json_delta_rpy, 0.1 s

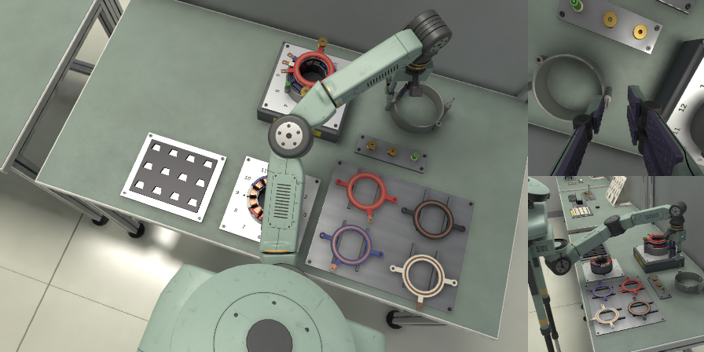R 821 -124 148, -2 0 -100, -34 94 0, 28. Base. Camera 165 13 1193, 30 11 -95, 33 -95 0

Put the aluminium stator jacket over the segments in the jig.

{"arm": {"position": {"x": 8.7, "y": -0.6, "z": -7.3}, "rotation": {"roll": 0.2, "pitch": 0.1, "yaw": -2.0}}}
